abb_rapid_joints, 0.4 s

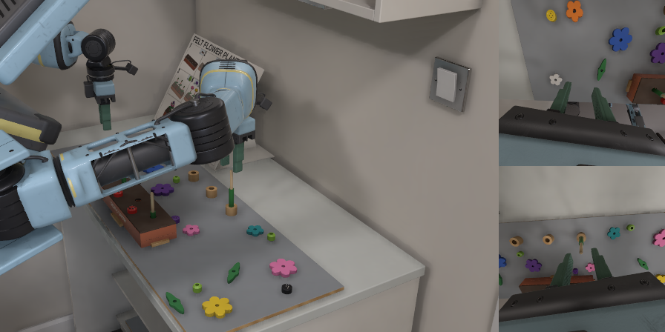R joints 133 20 -101 68 -77 89 -133, 620 -131 142, 0 0 -100, 0 -100 0, 36. L joints 130 51 -94 99 96 -92 28, 530 286 132, 0 0 -100, -34 -94 0, 40. Torso joints 357. Base. Camera -214 -1161 784, 59 68 -44, 76 -65 1
T_ROB_R: MoveAbsJ [132.8,19.7,-100.6,68.3,-77.1,88.5,-132.7], vmax, fine, tool0;
T_ROB_R: g_MoveTo 35.6;
T_ROB_L: MoveAbsJ [129.8,51.3,-93.7,99.0,96.4,-92.5,27.6], vmax, fine, tool0;
T_ROB_L: g_MoveTo 39.6;
Set_torso [357.5];
Set_base [0.0,0.0,0.0];

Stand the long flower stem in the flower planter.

T_ROB_R: MoveAbsJ [131.2,19.8,-101.0,68.5,-78.1,87.0,-132.6], vmax, fine, tool0;
Set_base [0.0,0.2,0.0];
